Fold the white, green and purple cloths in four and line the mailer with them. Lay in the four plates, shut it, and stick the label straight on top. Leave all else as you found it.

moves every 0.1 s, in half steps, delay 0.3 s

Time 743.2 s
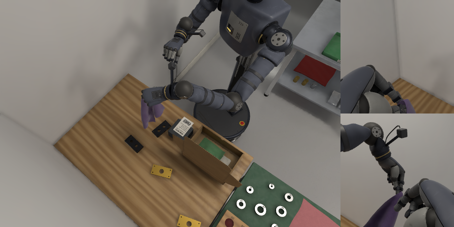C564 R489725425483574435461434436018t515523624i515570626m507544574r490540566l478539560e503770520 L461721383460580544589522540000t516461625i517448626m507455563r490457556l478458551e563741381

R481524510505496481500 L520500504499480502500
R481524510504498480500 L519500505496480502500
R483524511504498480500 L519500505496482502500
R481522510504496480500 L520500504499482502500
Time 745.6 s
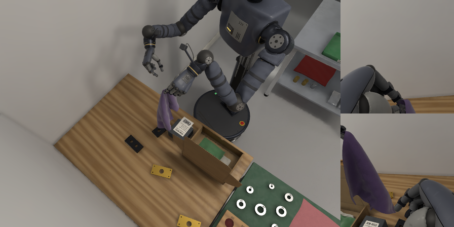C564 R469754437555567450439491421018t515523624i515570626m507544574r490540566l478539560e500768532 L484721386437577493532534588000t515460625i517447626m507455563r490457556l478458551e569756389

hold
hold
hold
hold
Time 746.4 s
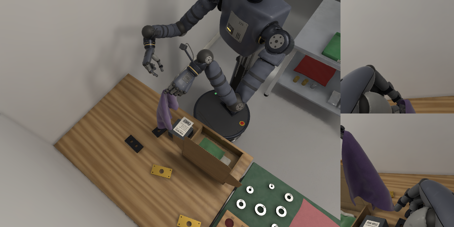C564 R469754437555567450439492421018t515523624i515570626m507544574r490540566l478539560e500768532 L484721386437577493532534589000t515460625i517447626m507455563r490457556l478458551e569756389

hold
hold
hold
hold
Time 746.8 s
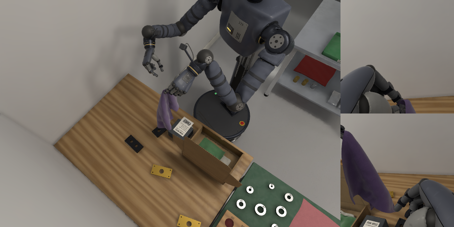C564 R469754437555567450439492421018t515523624i515570626m507544574r490540566l478539560e500768532 L484721386437577493532534589000t515460625i517447626m507455563r490457556l478458551e569756389

hold
hold
hold
hold
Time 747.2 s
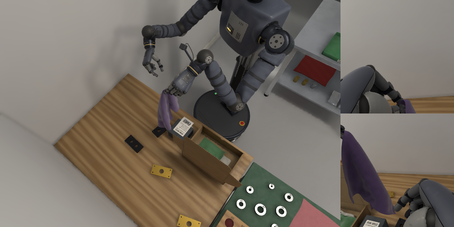C564 R469754437555567450439492421018t515523624i515570626m507544574r490540566l478539560e500768532 L484721386437577493532534589000t515460625i517447626m507455563r490457556l478458551e569756389

hold
hold
hold
hold
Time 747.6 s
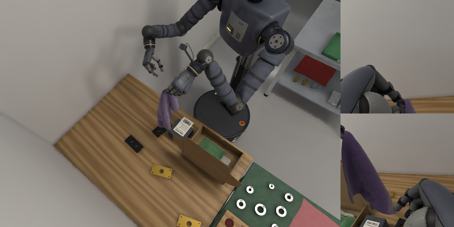C564 R469754437555567450439492421018t515523624i515570626m507544574r490540566l478539560e500768532 L484721386437577493532534589000t515460625i517447626m507455563r490457556l478458551e569756389

hold
hold
hold
hold
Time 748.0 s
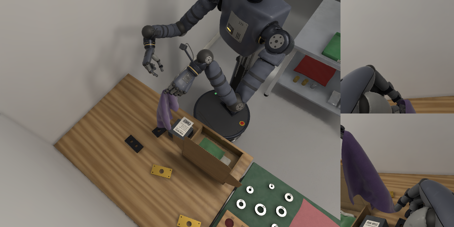C564 R469754437555567450439492421018t515523624i515570626m507544574r490540566l478539560e500768532 L484721386437577493532534589000t515460625i517447626m507455563r490457556l478458551e569756389

hold
hold
hold
hold
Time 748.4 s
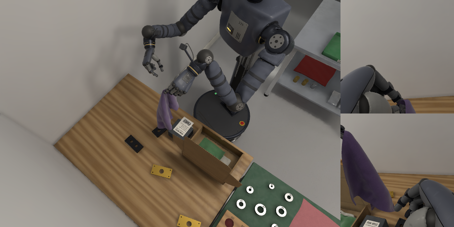C564 R469754437555567450439492421018t515523624i515570626m507544574r490540566l478539560e500768532 L484721386437577493532534589000t515460625i517447626m507455563r490457556l478458551e569756389

hold
hold
hold
hold
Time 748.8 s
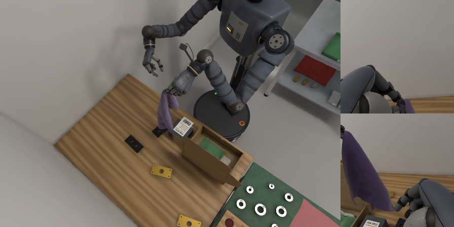C564 R469754437555567450439492421018t515523624i515570626m507544574r490540566l478539560e500768532 L484721386437577493532534589000t515460625i517447626m507455563r490457556l478458551e569756389

R504502498498504499500
R510504495500508497500
R517508489500516494500
R524510484499522492500 L503498500
R531512482499524489500
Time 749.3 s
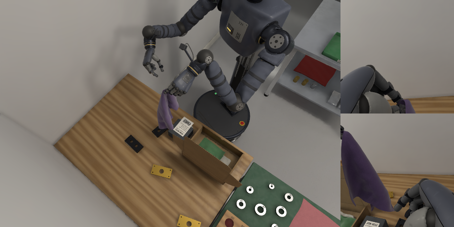C564 R470754436555566449437492423018t515523624i515570626m507544574r490540566l478539560e501769532 L484721386437577493532534589000t515460625i517447626m507455563r490457556l478458551e569756389

R531510482498524490500
R531512482498524490500
R530512480496522492500e550526484
R531510479498520493500
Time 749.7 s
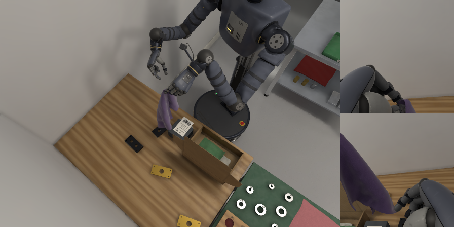C564 R476756432550562439424496435018t515523624i515570626m507544574r490540566l478539560e509774532 L485721386437577493532534589000t515460625i517447626m507455563r490457556l478458551e569756389

R531508479497520495500
R529510478497520495500e538514493
R529512475498520496500e527510499 L500500500
R525510471497520497500e521506497
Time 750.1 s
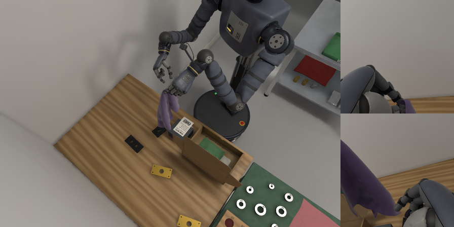C564 R482758428542558430415499448018t515523624i515570626m507544574r490540566l478539560e519779528 L485721386437577493532534589000t515460625i517447626m507455563r490457556l478458551e569756389

R521510468496520499500e519506493
R518508463496518499500e513504488
R518508460496514499500e507502482
R518508460497508500500e497498485
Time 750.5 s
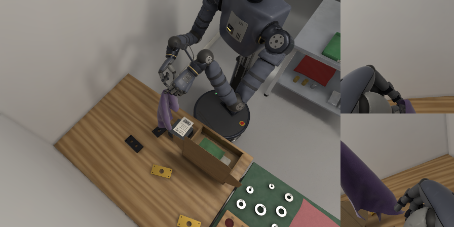C564 R487761421533555423408500461018t515523624i515570626m507544574r490540566l478539560e524780527 L484721386437577493532534589000t515460625i517447626m507455563r490457556l478458551e569756389

R517510462499504502500e489496485
R515510463500502500500e482494487
R514512465e479492488
R513510463e476490485
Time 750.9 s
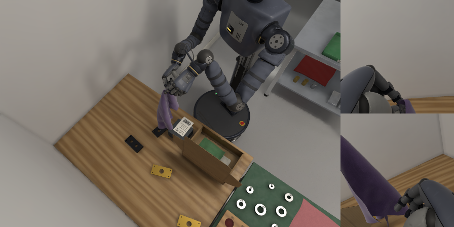C564 R490763412527553420405500468018t515523624i515570626m507544574r490540566l478539560e524780524 L485721386437577493532534589000t515460625i517447626m507455563r490457556l478458551e569756389

R513510463e476490485
R509506474e478492489
R506504484e484494494
Re491496498
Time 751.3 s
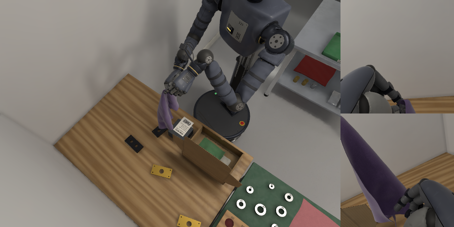C564 R493765404527553420405500468018t515523624i515570626m507544574r490540566l478539560e519778521 L484721386437577493532534589000t515460625i517447626m507455563r490457556l478458551e569756389

hold
hold
R500500500
hold
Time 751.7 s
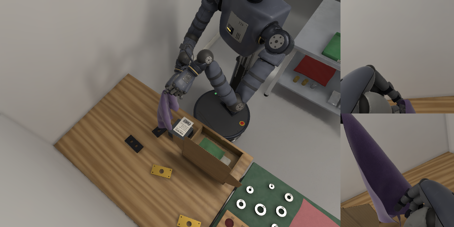C564 R494766402527553420405500468018t515523624i515570626m507544574r490540566l478539560e517777520 L484721386437577493532534589000t515460625i517447626m507455563r490457556l478458551e569756389

hold
hold
hold
hold
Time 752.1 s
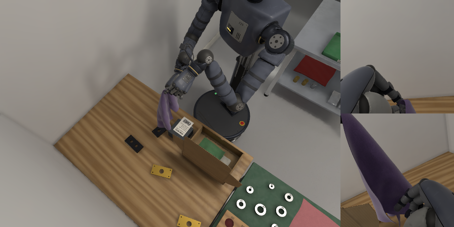C564 R494766402527553420405500468018t515523624i515570626m507544574r490540566l478539560e517777520 L484721386437577493532534589000t515460625i517447626m507455563r490457556l478458551e569756389

R503500500500504500500e499500502
R504500498500506500500e498500499
R505500497500510500500e507502495
R508502496500514500500e516504490
R511502496500518500500e522506487
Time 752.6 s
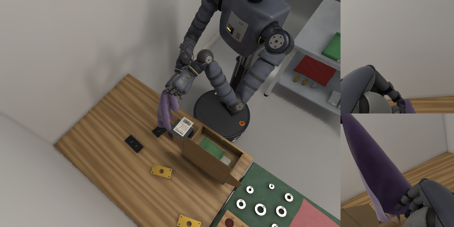C564 R494766402525553419404500470018t515523624i515570626m507544574r490540566l478539560e517777520 L484721386437577493532534589000t515460625i517447626m507455563r490457556l478458551e569756389

R512502495500518500500e523508482
R511500493500518500500e521506481
R510500495500518500500e517504483
R505500497500514500500e506500490
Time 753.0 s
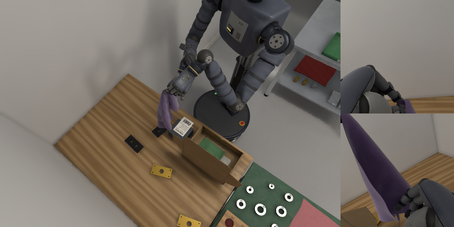C564 R495766401515553417402500482018t515523624i515570626m507544574r490540566l478539560e521778517 L485721386437577493532534589000t515460625i517447626m507455563r490457556l478458551e569756389

R504500498500508500500
R503498500e497498497
Re494498500
hold
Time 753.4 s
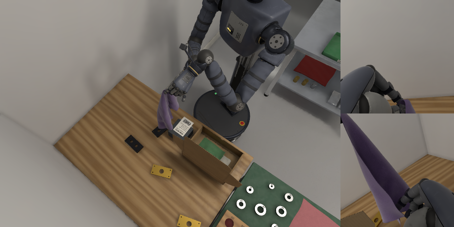C564 R496766400507553416400500492018t515523624i515570626m507544574r490540566l478539560e523779514 L485721386437577493532534589000t515460625i517447626m507455563r490457556l478458551e569756389

hold
R494500500499498502500e485496506
R492498501499496502500e471492510
R489498504500496500500e467488511
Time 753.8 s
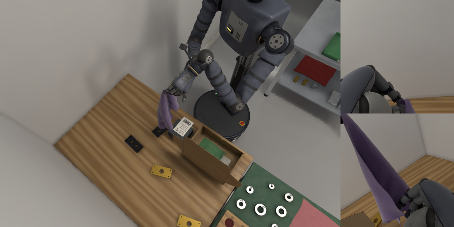C564 R497766400507553416400500492018t515523624i515570626m507544574r490540566l478539560e522778514 L484721386437577493532534589000t515460625i517447626m507455563r490457556l478458551e569756389

R489498504500496500500e470488511
R493498502500496500500
hold
hold
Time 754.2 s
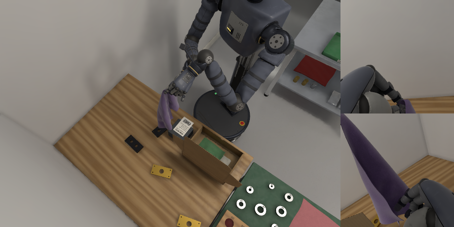C564 R495765400508553416401499490018t515523624i515570626m507544574r490540566l478539560e516776516 L484721386437577493532534589000t515460625i517447626m507455563r490457556l478458551e569756389

hold
hold
Rt500505500i500493500
hold
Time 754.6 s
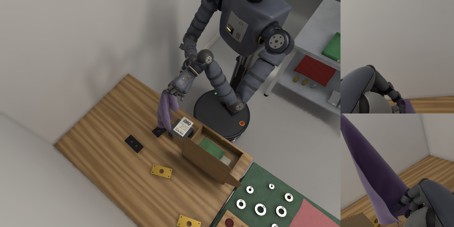C564 R494765400509553416401500489018t515523624i515570626m507544574r490540566l478539560e515776517 L485721386437577493532534589000t515460625i517447626m507455563r490457556l478458551e569756389

Rt500505500i501493499
Rt500504500i501493499
Rt500504500i501494500
Rt500504500
